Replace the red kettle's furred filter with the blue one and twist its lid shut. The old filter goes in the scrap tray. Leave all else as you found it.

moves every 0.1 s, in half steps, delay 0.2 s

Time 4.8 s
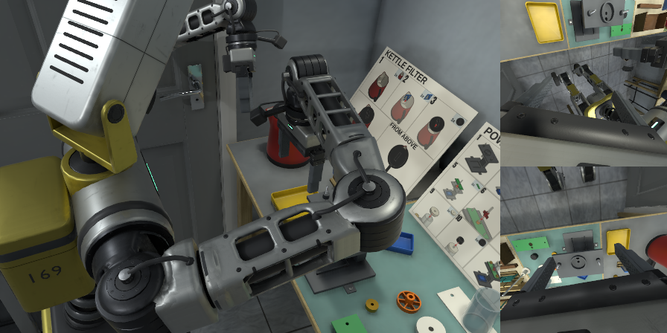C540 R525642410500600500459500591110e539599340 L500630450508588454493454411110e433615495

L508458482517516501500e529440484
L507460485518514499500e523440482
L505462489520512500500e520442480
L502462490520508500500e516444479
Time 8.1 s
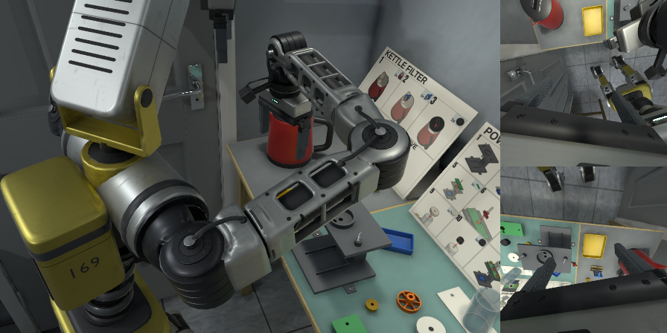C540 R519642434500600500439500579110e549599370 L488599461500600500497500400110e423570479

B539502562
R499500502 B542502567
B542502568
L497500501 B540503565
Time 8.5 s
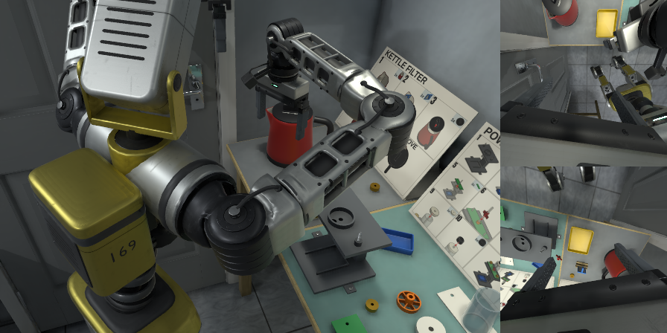C540 R519642451500600500430500571110e557599395 L484599473500600500510500400110e417570484

B536502558
L498500499 B529502547
B520501533
B510500517
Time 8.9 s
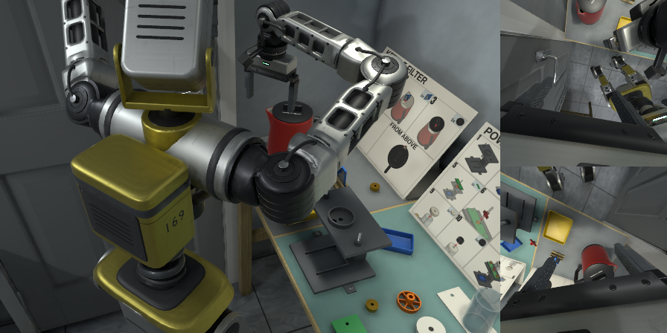C540 R513642480500600500416500553110e563599429 L474599494500600500532500405110e408570489

R502498496 L502498496
hold
hold
hold
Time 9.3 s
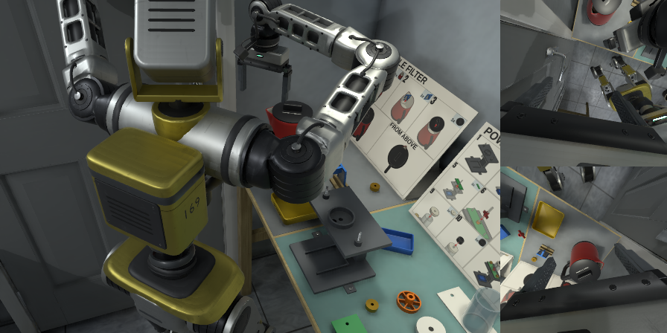C540 R510642488500600500412500548110e563599441 L471599500500600500538500407110e405570490

hold
hold
R504502500500502500460 L504500500500500500470
R523508504505512504460 L523502502500494500500
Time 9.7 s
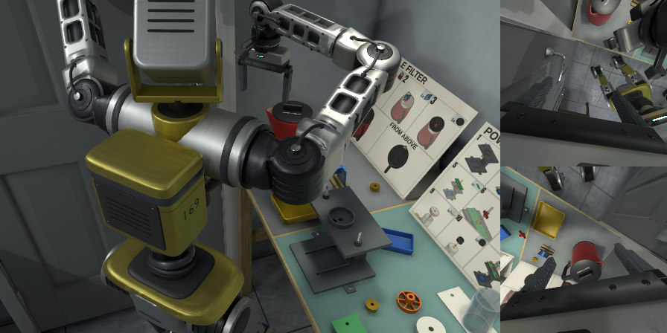C540 R510642488500600500412500548110e563599440 L471599499500600500538500407110e405570490

R546518505508526510460 L547506503500488500500
R569528511513546521471 L576522506500476500500
R584534518517564530500 L594542509500464500500
R585536521517574536500 L598564516500456500500e579498505
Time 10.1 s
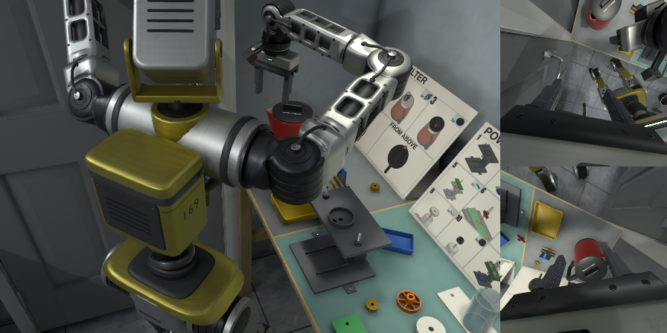C540 R517645489495600505420493560055e568601437 L478600500500600500544500410080e409569491

R578536522514576541500 L593578518500452500500
R572536521511574544500 L583586520501450498500
R569536522507572549500 L580592523501452498500
R568540524502568554500 L577596524501454498500
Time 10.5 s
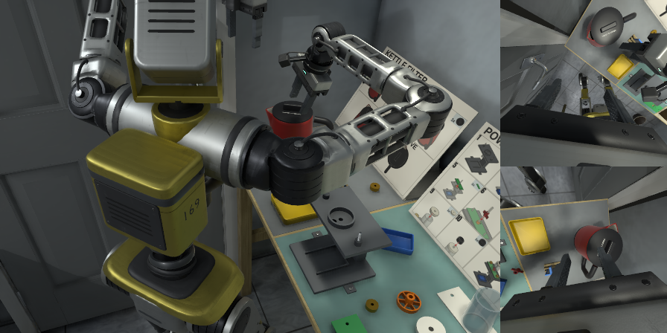C540 R535653493475593525470468590050e584611421 L499615503499600500571500430080e427569492

R569542522499566556500 L576598525501456498500e575536505
R572548521495562559500 L574596526501460498500
R573554522493558560500 L573594528501464498500
R572562519492550558500 L568586528500470500500
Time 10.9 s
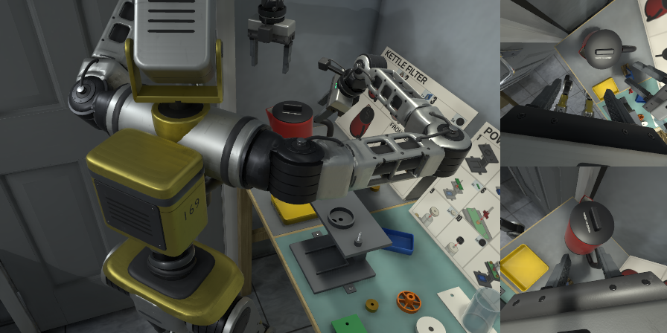C540 R550662498457579544533468589050e591623406 L516636508500600500591500458080e443577494

R567564517492540551500 L562574528500478500500
R550552511493524534500 L548552519501486498500
R531536505496512518500 L529534513501492498500
R513518501499506508500 L512516508
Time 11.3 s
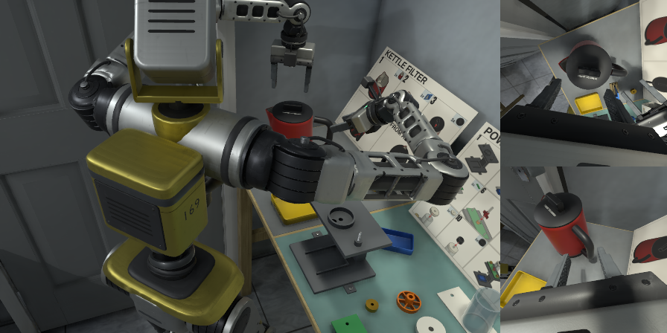C540 R566675502445561557569495572050e591635399 L530653514499600499597501477080e460590493

hold
hold
hold
hold
hold
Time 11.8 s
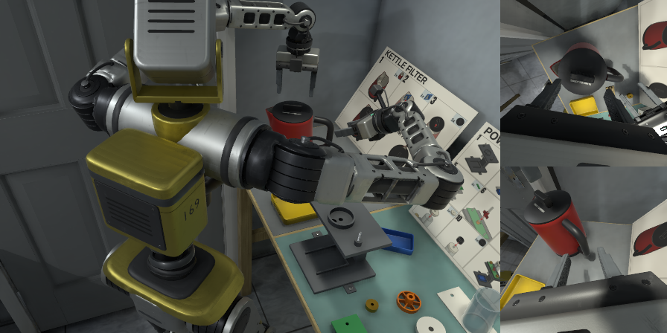C540 R568679503444559558572501569050e590639399 L533656515500600500598500480080e465594492

hold
R486512516 L500520504
R472524533500498500500e486506535 L499538508502498501500
R464534541 L497550507
R465534539 L498552504
R469532530501500498500 L499542502
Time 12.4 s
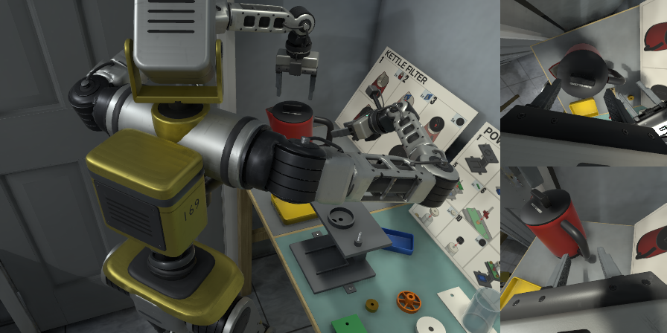C540 R565681506443559558571501570050e588639403 L533660516500600500598500480080e465596493

R479522523 L500530500
R489512510
R497504503 L500504500
hold
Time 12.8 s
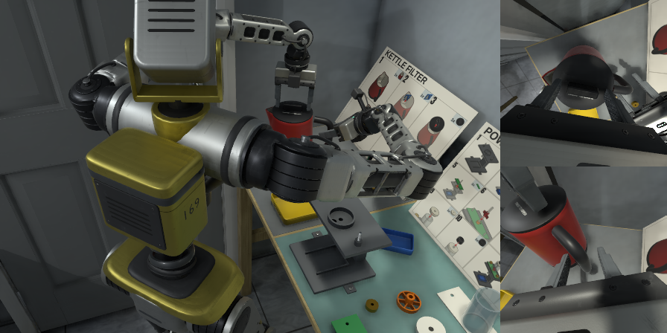C540 R559688513443559558571500570050e584643410 L532669517500600501598501480080e465600494

hold
R500500500500500500460 L501500498500500500460
R500500500500500500460 L501500498500500500460
R500500500500500500465 L500500500500500500460
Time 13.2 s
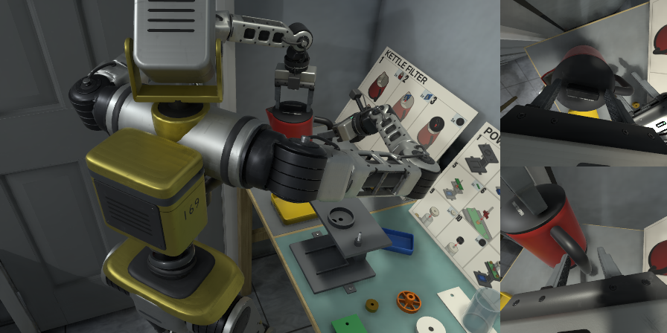C540 R558688513444559558571500570049e584643411 L532670517500600501598501480080e465601494

L500500500501500498490
L500500500500500500490
L500500500500500500490
hold
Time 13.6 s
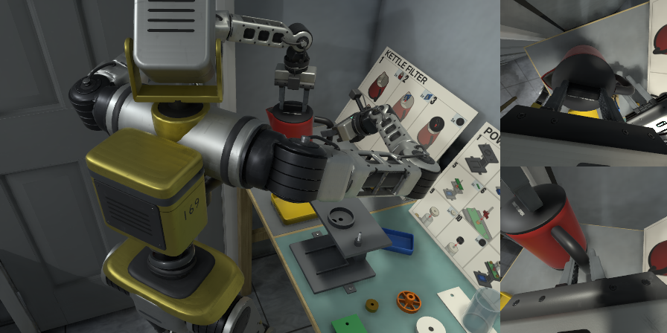C540 R558688513444559558571499570020e584643411 L532670516500600501598500480055e465600494

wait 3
L500500500500484500500
L500500500500466500500
L500500504500450500500e505492494
L500500511500438500500
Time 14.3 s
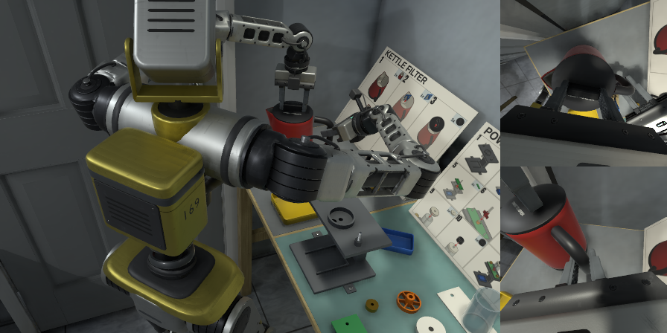C540 R558688513443559557571499570020e584643411 L532670516500600501598501481055e465600494

L500500515503428499500
L500500515503422499500
L500500515502412501500
L501500513503404499500
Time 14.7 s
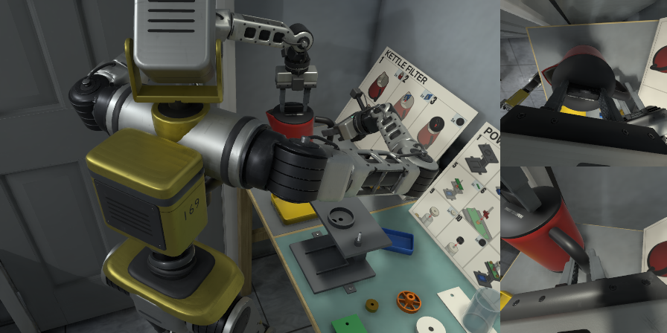C540 R559688514443559557570500571020e583643412 L532670515499600500599501511055e466599493

L500500511503404499500
R496500494 L501500507502408501500e501502498
L501500507502406501500
L501500507503408499500e498504504
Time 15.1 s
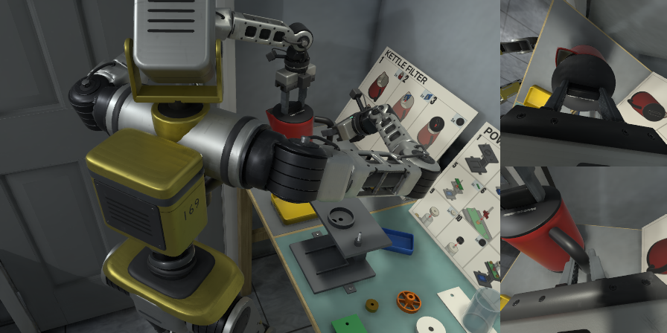C540 R559688514445559559573500569020e584643411 L532669516499600500578501563055e466598492

L501500507503422499500
L500498509503440499500
L501482507501460498500
L501466507503478499500
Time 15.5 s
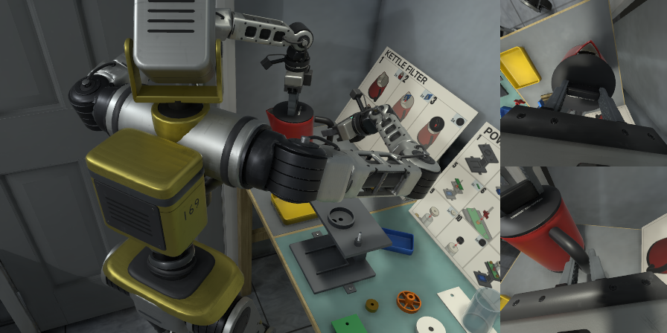C540 R559688514445559559573500568020e584643411 L532669515499600499522501598055e466598493

L500456504502488501500
L500460500500492500500
L498476499
hold
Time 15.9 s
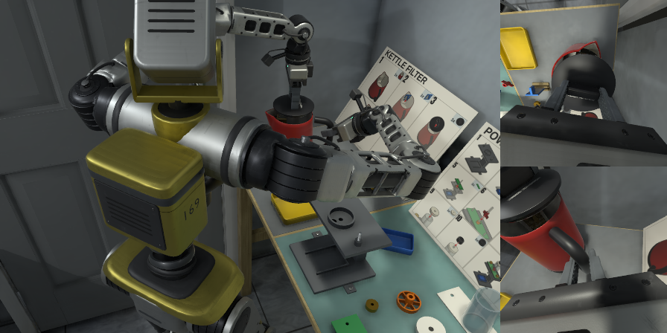C540 R559688513444559558572499570020e584643411 L532664517500600500496500600055e466595492

L500500500
hold
R498500499500498500525
hold
hold
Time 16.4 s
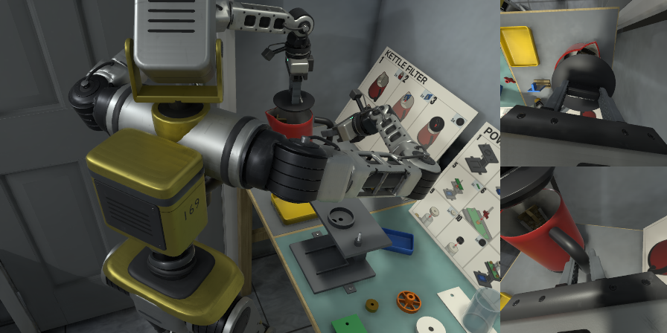C540 R559688513444559558572499570020e584643411 L532660517500600500494500600055e466594492

hold
R503498497 L499500497
R515486487 L494500493
R527472475 L486500487500502500500
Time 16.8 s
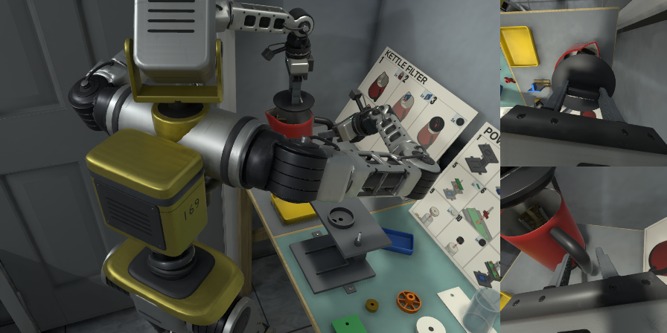C540 R558688513443559558571499570045e584643411 L532660517500600500494500600055e466594492

R531466470497502501500 L478500477500504500500
R527468468492506503500 L472498470500506500500
R523464469476518509500 L464496462499508502500
R518460469460530515500 L459494455499512502500
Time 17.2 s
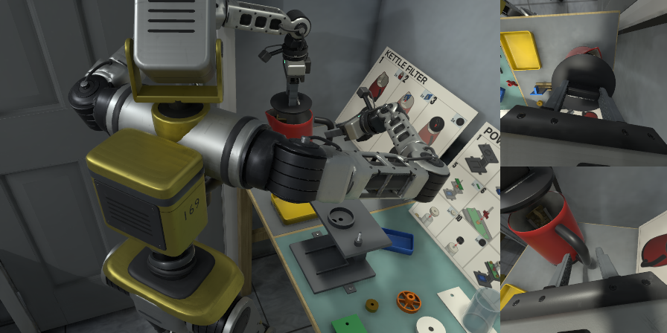C540 R563683509444559558571500570045e587640406 L529661513500600500495500600055e462591493

R504460477448544518500 L454490455500516500500
R487466485441554520480 L455486458498520499500
R474470495440560517500 L458480462498526499500e459468499
R467474501441562515500 L459474464499532502500
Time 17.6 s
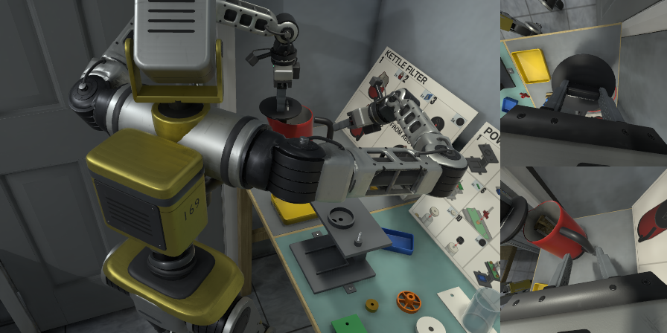C540 R566675502449569552584524549045e591631402 L521659504500600501504499600055e453583495

R462478507443566514500 L460464467499538502500
R457482509447570511500e480446555 L463456470500542500500e475488502
R450482513451572507500 L464450473500544500500e457478498
R450484515453574503500 L464448473500544500500e459476495
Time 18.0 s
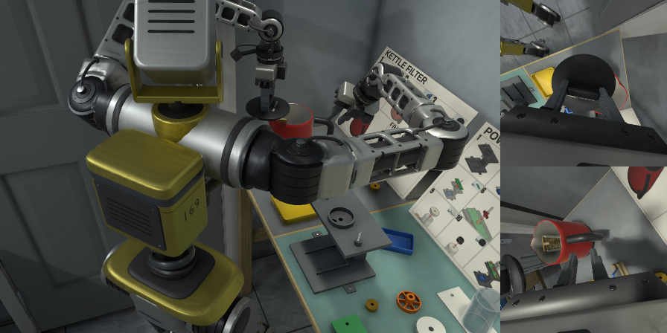C540 R560669502462584539589544491025e590620410 L512653496500600500528500596055e443577495

R446486518456578500500 L467450472500540500500e461480494
R443490520460580497500 L467454472499534502500e463484494
R439492523463580494500 L467460472499526502500e466486493
R436492526467580492500 L469470471500520500500e470486493
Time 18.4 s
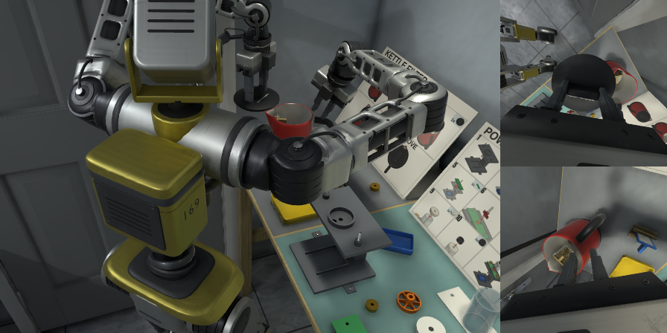C540 R548666505477594524565533432025e582609424 L504642490500600501557499582055e434572494

R433496527472576490500 L474478475500512500500
R436502526477566488500 L479484479499508502500
R449504521485550489500 L485490485
R464504517493532492500 L490494489498502499500
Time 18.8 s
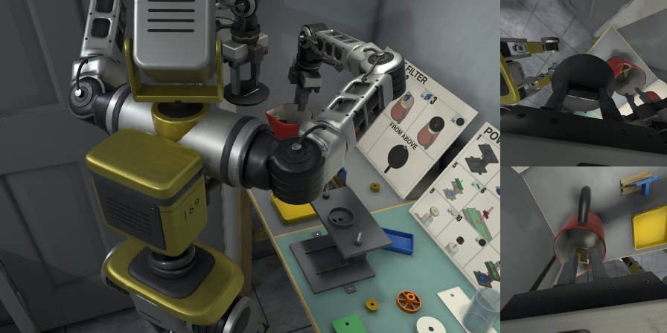C540 R534664511493599507515508401025e565602440 L497635484500600501570499572055e427569492

R483504508495516496500 L496496494
R495502502
hold
R500500500
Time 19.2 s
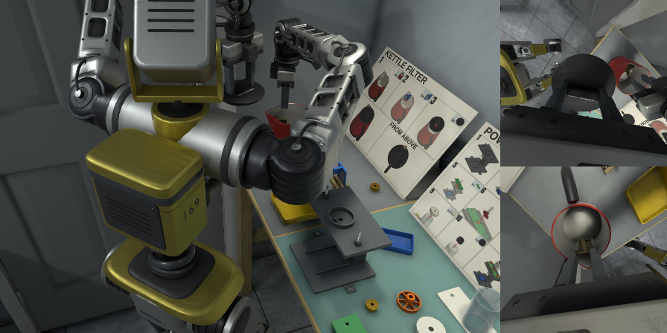C540 R526665515500600500489500401025e552603448 L495634481500600500571500570055e424569492

hold
hold
hold
R500524500
R500550500
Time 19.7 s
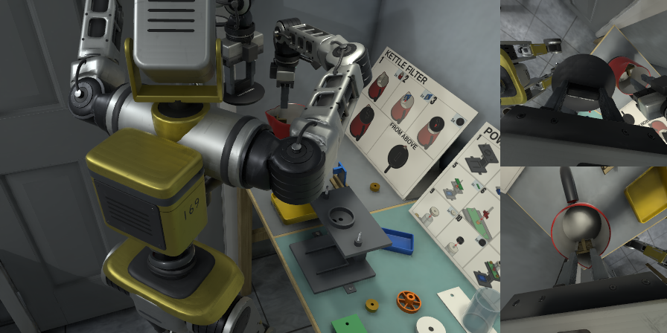C540 R526665515500600500488500401025e552603448 L495634482500600500571500570055e424569492

R500564500 L500500500
R500564500502498501500
R500554500
R500538500
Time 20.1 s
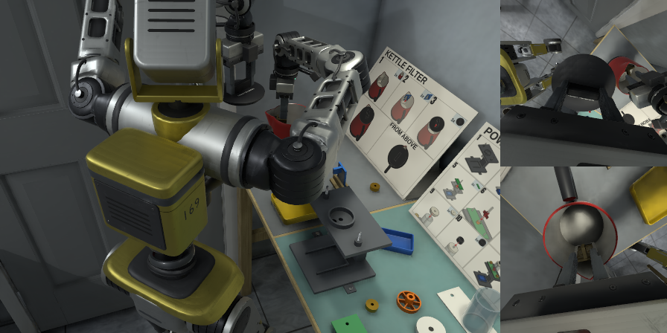C540 R526676515500600500488500401025e552607448 L495634481500600500571500570055e424569492

R500520500
hold
R500500500
R500498500500500500475
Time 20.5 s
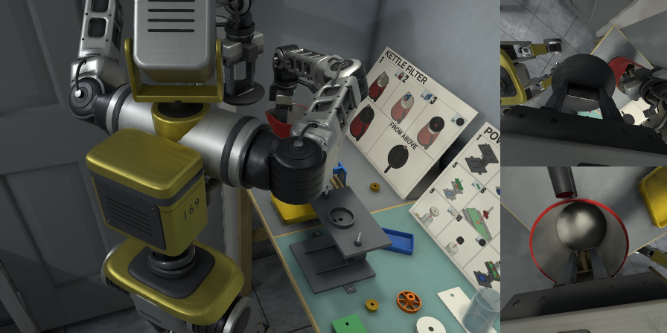C540 R526683515500600500489500401025e552612449 L495634481500600500571500570055e424569492

hold
hold
hold
hold
hold
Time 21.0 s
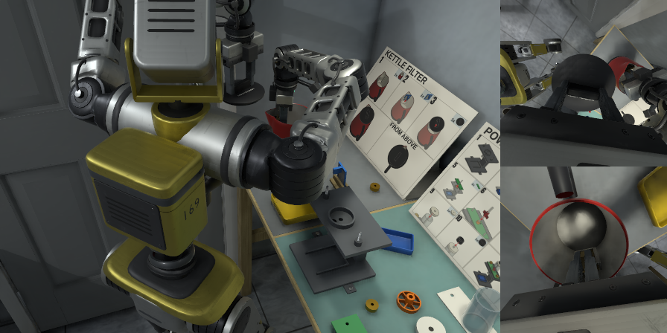C540 R526683515500600500489500401007e552612449 L495634481500600500571500570055e424569492

R500478500
R500456500
R500440500
R500434500
R500428500
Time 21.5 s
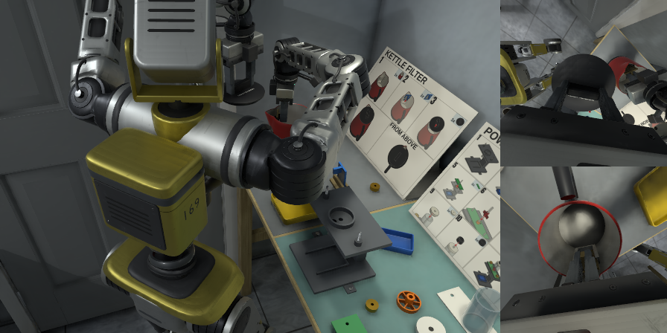C540 R526678515500600500489500401007e552609449 L495634481500600500571500570055e424569492

R498424499
R499428497497498501500
R501434494497494503500
R502442481494484508500
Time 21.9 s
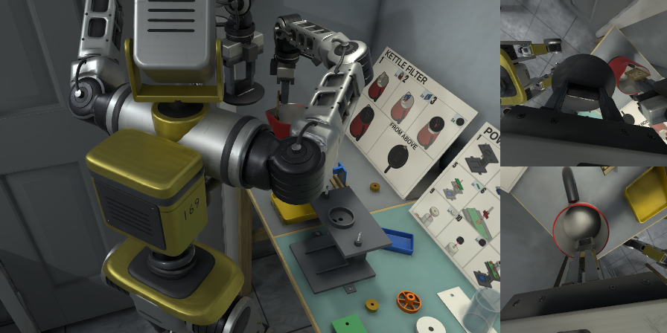C540 R526662515500600501489500401007e552601447 L495634481500600500571500570055e424569492

R503450464492474514500
R506472437488464521500
R512500414486456527500
R519532399487452529500
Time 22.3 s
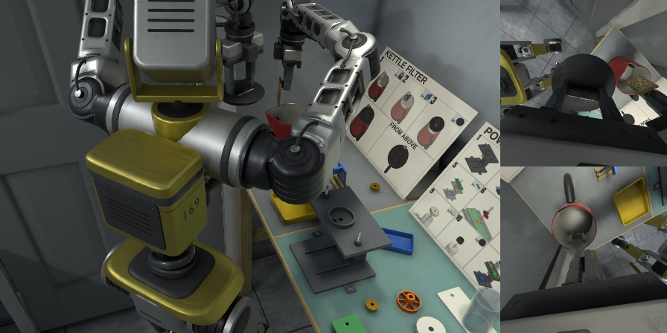C540 R526648508492600495504495400007e555596445 L495634481500600500571500570055e424569492

R522556392489452530500
R523572394491458531500
R524582401492464527500
R525590410495470522500
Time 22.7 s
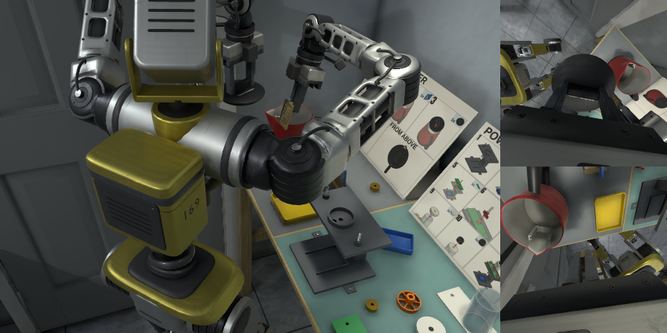C540 R530654489477596483536492407007e572602433 L495634481500600500571500570055e424569492

R526594417496476518500
R527590429497482516500
R526580442499488513500
R519560458499492506500
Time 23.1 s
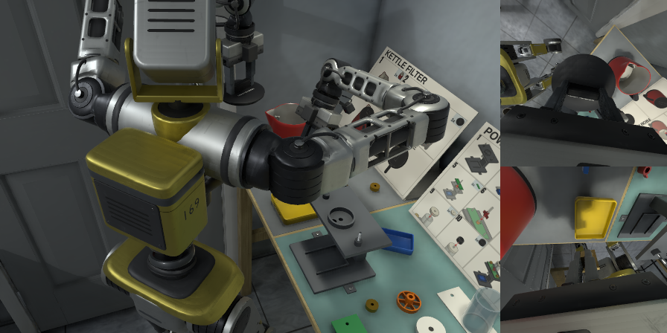C540 R536676467465589471559497420007e585615420 L495634481500600500571500570055e424569492

R512540473
R508520488500498500500
hold
hold
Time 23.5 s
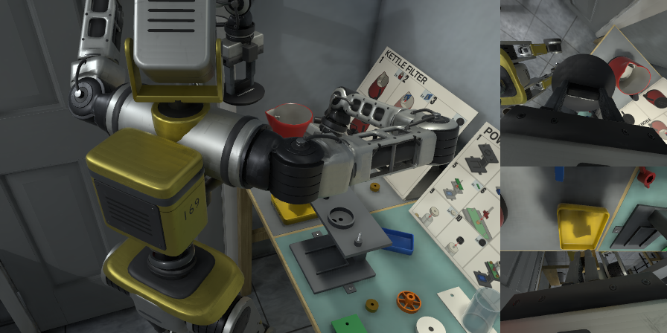C540 R540688459463588469564500423007e589622412 L495634481500600500571500570055e424569492

hold
R500524500
R500548500
R500558500
R500552500
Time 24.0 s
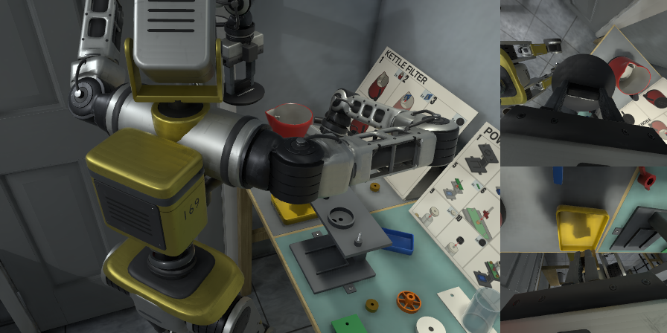C540 R540690459463588469564500423007e589623412 L495634481500600500571500570055e424569492

R497540501
R500528500
R500516500
R500504500500500500518
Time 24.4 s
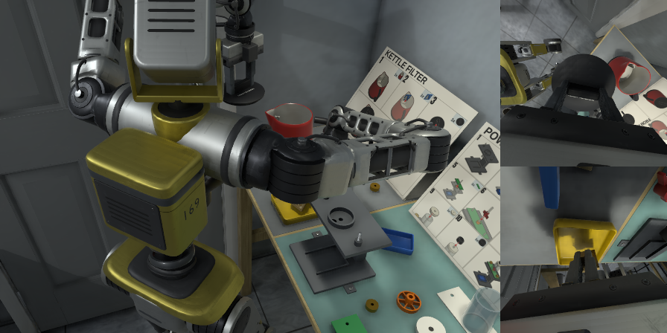C540 R540701459463587469564500423007e587629413 L495634481500600500571500570055e424569492

hold
hold
hold
hold
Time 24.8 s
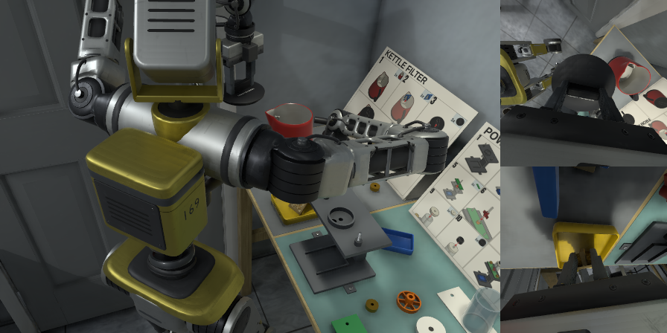C540 R540703459463587469564500423025e587630414 L495634481500600500571500570055e424569492

hold
R510480507
R518462514e504474502
R520456518501502498500
R522456519503504493500
R538454528511514476500
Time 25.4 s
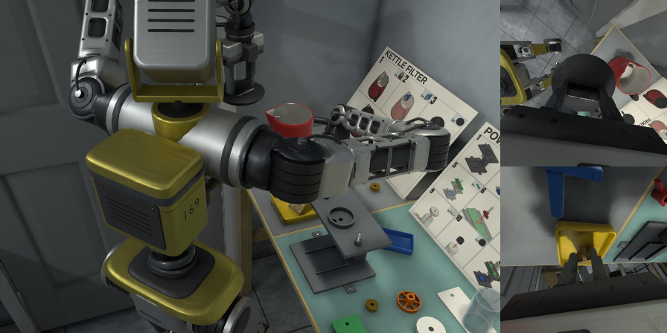C540 R542700460463588469564500423025e587627414 L495634481500600500571500570055e424569492

R556454536520526456500
R565462545528536447500
R563470546530538448500
R547480536527530459500
